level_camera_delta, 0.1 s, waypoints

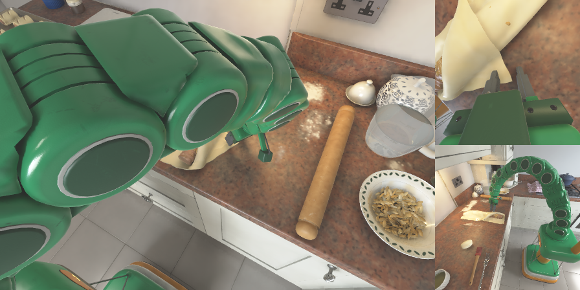R 38 552 375, -27 92 28, 85 9 51, 35. Camera 1481, -2 84 53, 100 3 0

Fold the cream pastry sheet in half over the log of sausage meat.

R498504496499500500487
